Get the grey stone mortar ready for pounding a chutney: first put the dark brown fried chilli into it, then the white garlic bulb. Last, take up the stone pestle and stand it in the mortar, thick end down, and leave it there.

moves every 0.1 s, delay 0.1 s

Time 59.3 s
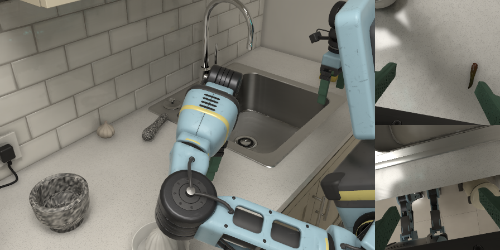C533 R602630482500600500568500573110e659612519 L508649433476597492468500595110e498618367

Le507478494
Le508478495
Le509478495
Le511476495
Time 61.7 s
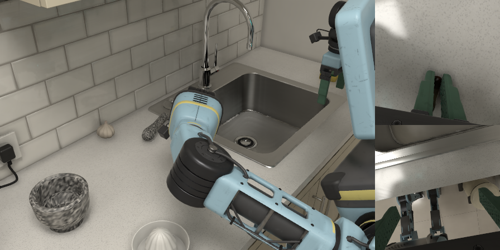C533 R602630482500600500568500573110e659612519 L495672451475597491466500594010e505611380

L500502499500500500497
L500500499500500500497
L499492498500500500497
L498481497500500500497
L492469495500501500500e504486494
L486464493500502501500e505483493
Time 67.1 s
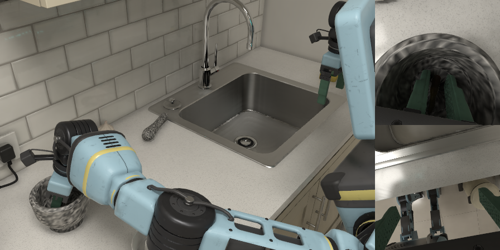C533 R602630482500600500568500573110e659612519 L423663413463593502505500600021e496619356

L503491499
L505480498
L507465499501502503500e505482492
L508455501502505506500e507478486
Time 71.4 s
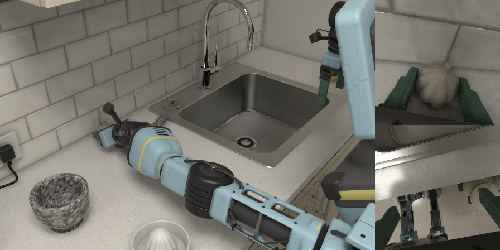C533 R602630482500600500568500573110e659612519 L436669502444542571579500562053e511640400

hold
L500498500
L500489499
L500479497500499499500
L499470489499498498500
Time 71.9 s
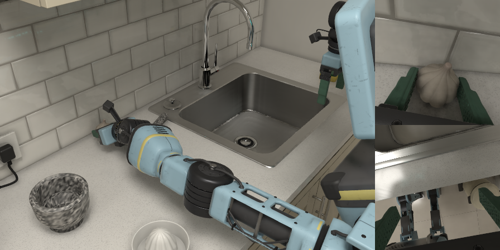C533 R602630482500600500568500573110e659612519 L436665501444543571578500562053e510638399

L498467482498497496500
L498471481498496496500
L500480485499497497500
Re500500500 L501490492e497488491
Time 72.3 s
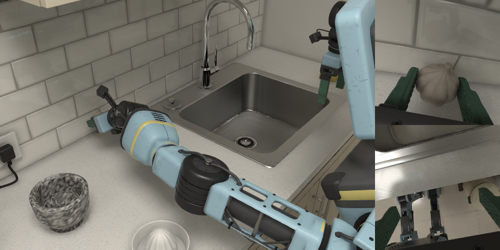C533 R602630482500600500568500573110e659612519 L435653495442547567575498566053e507630393

hold
L500500500
hold
L500499499499499500500
L500495494499498498500
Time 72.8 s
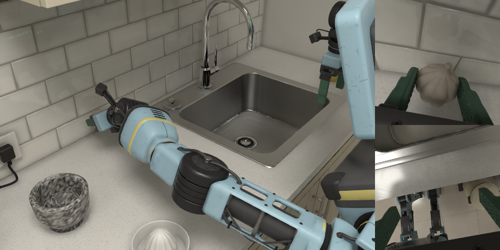C533 R602630482500600500568500573110e659612519 L435652493442547567575498566053e506626391

L499489486498496496500
L497483471497492494500
L497480459496489491500
L497484448495487488500
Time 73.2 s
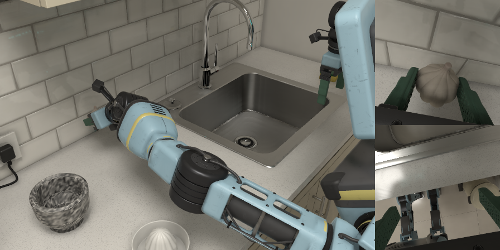C533 R602630482500600500568500573110e659612519 L434646484440554559568496573053e503619383

L497490442494486487500e494478468
L497494440493485486500e497481470
L498495440493484486500e498485474
L498496439493484486500e498488476
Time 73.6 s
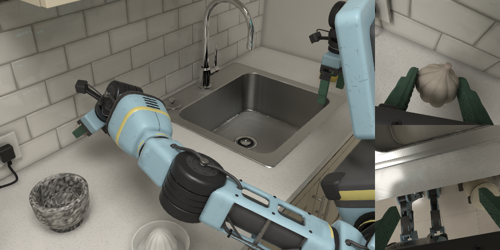C533 R602630482500600500568500573110e659612519 L432642462440568543552492585053e501613372

L498496439493484486500e500490478
L499496438493483486500
L500495440493484486500
L500494445493485487500
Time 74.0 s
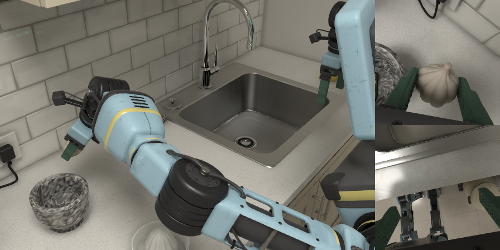C533 R602630482500600500568500573110e659612519 L430640436448583521528493596053e500608361

L499496451494486488500
L499497463496490491500
L500499475497494494500
L501500487498496497500
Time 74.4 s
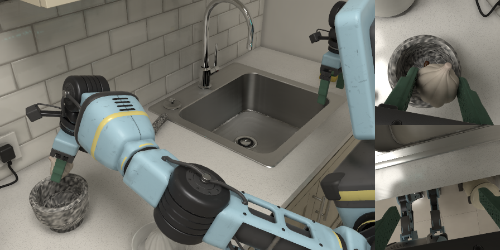C533 R602630482500600500568500573110e659612519 L429638415460592505508498600053e500607356

hold
hold
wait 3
L500500501
hold
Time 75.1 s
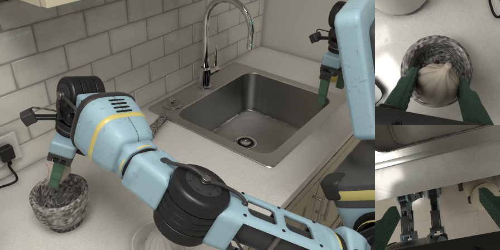C533 R602630482500600500568500573110e659612519 L429638412462593502504500600053e500607356

L500500501
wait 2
L499509500e499500498
L498519501
L495527500
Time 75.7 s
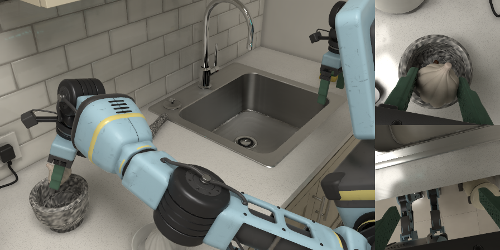C533 R602630482500600500568500573110e659612519 L429641412462593502504500600053e500607356

L493531500
L494526500
L496520500
L496517500
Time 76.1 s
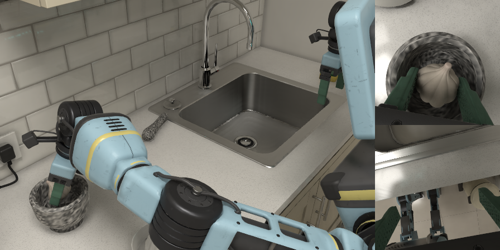C533 R602630482500600500568500573110e659612519 L426654412462593502504500600053e498613354

L494517500
L494517499e499504501
L496514499
L499507500
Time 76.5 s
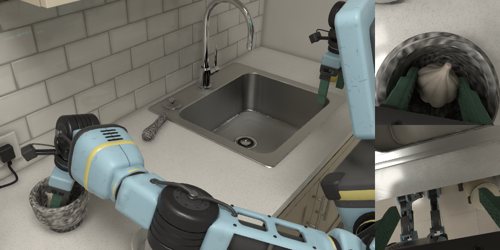C533 R602630482500600500568500573110e659612519 L424660412462593502504500600053e497615355

hold
L500502500
hold
hold
